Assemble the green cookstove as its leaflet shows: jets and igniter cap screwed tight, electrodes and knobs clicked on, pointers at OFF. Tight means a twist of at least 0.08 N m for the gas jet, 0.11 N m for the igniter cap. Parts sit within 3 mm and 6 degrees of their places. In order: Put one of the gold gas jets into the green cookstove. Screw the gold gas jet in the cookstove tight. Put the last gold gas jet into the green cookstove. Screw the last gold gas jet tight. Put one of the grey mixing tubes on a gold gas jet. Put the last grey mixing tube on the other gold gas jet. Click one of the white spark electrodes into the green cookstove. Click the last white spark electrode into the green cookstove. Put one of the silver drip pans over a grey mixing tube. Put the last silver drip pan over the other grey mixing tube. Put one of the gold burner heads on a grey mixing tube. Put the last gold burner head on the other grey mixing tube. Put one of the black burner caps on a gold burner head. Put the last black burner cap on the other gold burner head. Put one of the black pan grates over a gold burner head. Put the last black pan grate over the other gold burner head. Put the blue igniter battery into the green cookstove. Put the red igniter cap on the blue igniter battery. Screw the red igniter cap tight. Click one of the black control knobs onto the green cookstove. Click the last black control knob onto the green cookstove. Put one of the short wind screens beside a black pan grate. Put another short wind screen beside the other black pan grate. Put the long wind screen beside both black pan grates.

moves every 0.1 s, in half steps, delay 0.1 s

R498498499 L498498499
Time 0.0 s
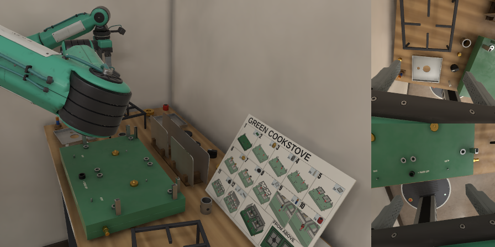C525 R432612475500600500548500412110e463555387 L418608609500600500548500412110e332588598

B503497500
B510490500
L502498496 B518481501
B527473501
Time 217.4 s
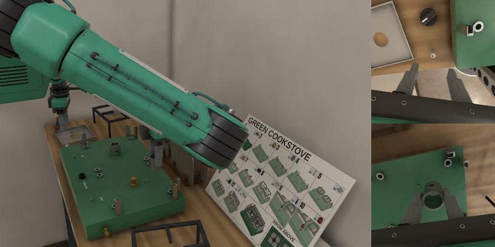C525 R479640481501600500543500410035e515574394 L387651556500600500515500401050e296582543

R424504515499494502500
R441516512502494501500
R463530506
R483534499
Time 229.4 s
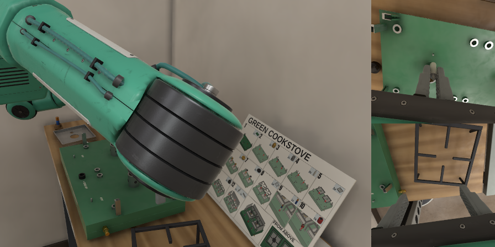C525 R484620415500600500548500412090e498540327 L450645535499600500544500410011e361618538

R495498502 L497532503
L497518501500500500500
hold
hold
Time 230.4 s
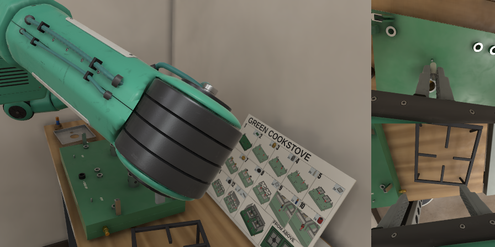C525 R483620415500600500548500412090e498540327 L450651536500600500544500410011e359618537

hold
L497510501
L497520501
L497524503
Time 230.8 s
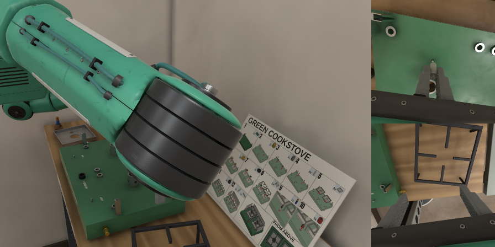C525 R483620415500600500548500412090e498540327 L450653536500600500544500410011e359618537

L498520504
L499512502
hold
hold
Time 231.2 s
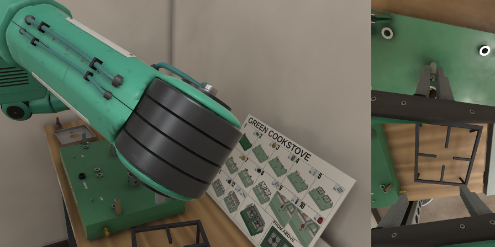C525 R483620415500600500548500412090e498540327 L450657536500600500544500410011e358618536

L497498501
hold
L497500501
L497504501
hold
L496504500
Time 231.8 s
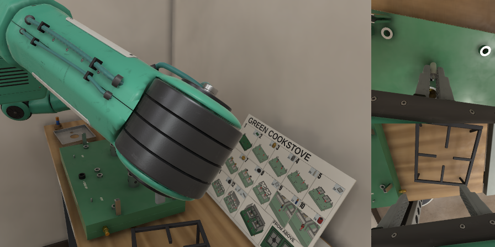C525 R483620415500600500548500412090e498540327 L450657536500600500544500410011e358618536

hold
L496508500502500501500
hold
L498508504
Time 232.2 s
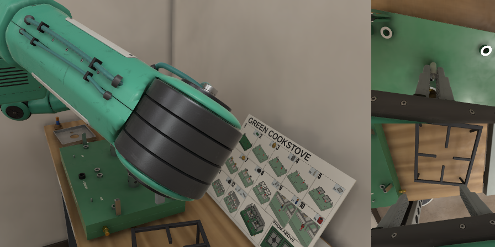C525 R483620415500600500548500412090e498540327 L449658536500600501544501410011e357618536

L497506503
L497504503
L497504503
L498506504
L498508504
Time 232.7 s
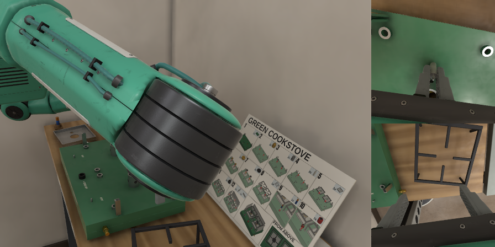C525 R483620415500600500548500412090e498540327 L449659536500600500544500410011e357618536

L498510504
hold
L499500502500500500500
L498500504
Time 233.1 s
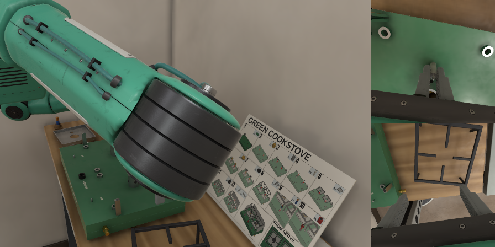C525 R483620415500600500548500412090e498540327 L449659536500600500544500410011e357618536

hold
hold
hold
hold
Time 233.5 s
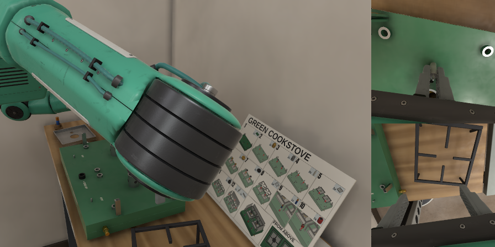C525 R483620415500600500548500412090e498540327 L449659536500600500544500410011e357618536

hold
L497498503
hold
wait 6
L497496503501500498519
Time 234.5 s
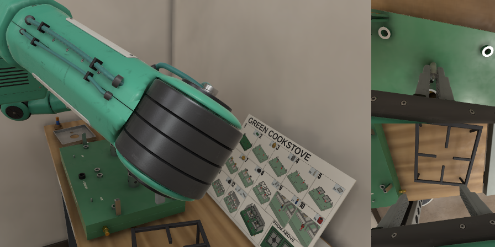C525 R483620415500600500548500412090e498540327 L449659536500600500544500410011e357618536

hold
hold
hold
L497500501
hold
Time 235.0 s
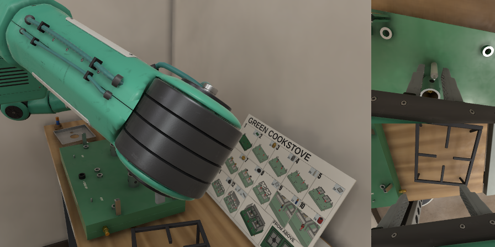C525 R483620415500600500548500412090e498540327 L449659536500600500544500410030e357618536

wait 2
L500480500
L500460500
L500442500
L500430500
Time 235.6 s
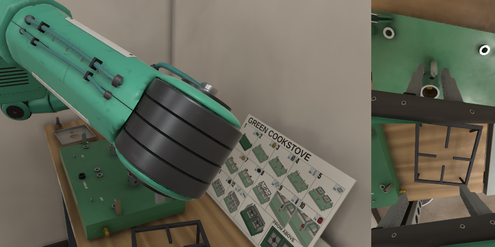C525 R483620415500600500548500412090e498540327 L449655536501600500544500410030e358618537

L505424509
L510426522499498502500
L522444544499494502500e545486543
L532466562500490500500e543476562
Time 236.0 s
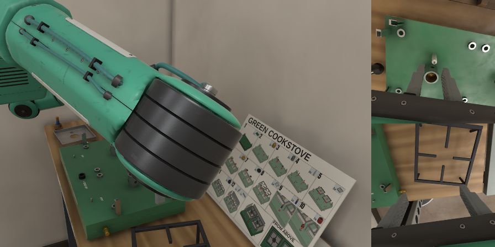C525 R483620415500600500548500412090e498540327 L451639538500600500544500410030e364617540

L537484572500490500500e537470572
L539496573500490500500e532462579
L539500573500490500500e526450587
L538498575500490500500e525442589
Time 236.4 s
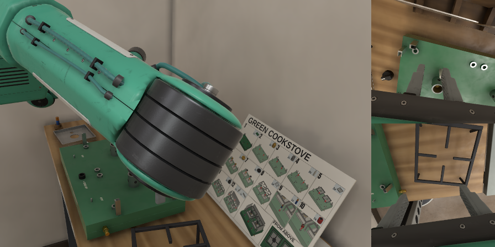C525 R483620415500600500548500412090e498540327 L459635553500600500551501414030e372611555

L537498577500490500500e527450570
L538500575499490497500e530468541
L540498574499490497500
L540494574500490500500
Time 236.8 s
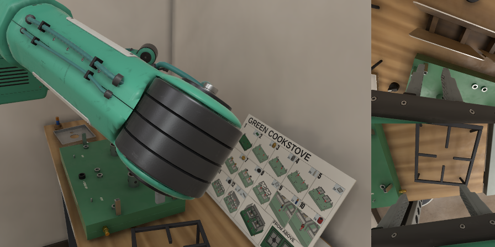C525 R483620415500600500548500412090e498540327 L468635570499600500557500418030e378601570

L540494574500490500500
L543498577501490498500
L541502576501490498500
L537506570503490499500
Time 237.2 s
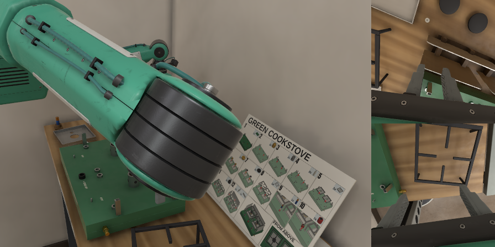C525 R483620415500600500548500412090e498540327 L478634587499600500564500423030e388596573

L534526562503492499500
L526548550500494500500
L515568530500496500500
L505576513
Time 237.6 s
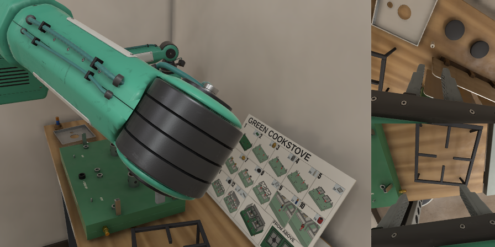C525 R483620415500600500548500412090e498540327 L486641601499600499568500427030e397592574

L499574502
L497562497
L495546496
L497532497
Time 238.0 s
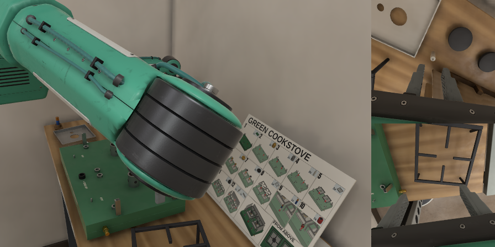C525 R483620415500600500548500412090e498540327 L487656603499600499569500428030e400594571

L498516499
hold
hold
hold
hold
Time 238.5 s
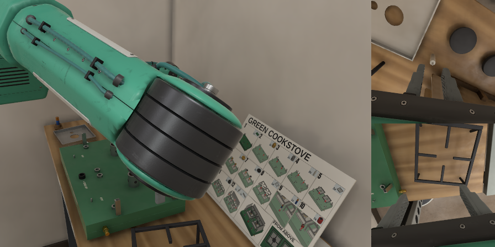C525 R483620415500600500548500412090e498540327 L487661602499600500569500427030e400595569

hold
L498498499
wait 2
L498506499
L498516499
L496528498501500498500
L494538498
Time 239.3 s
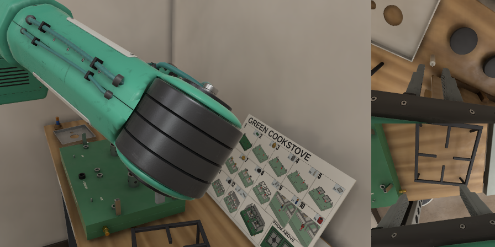C525 R483620415500600500548500412090e498540327 L487663602499600500569500427030e401595569

L496542498
L499540497
L499528497
L498516499
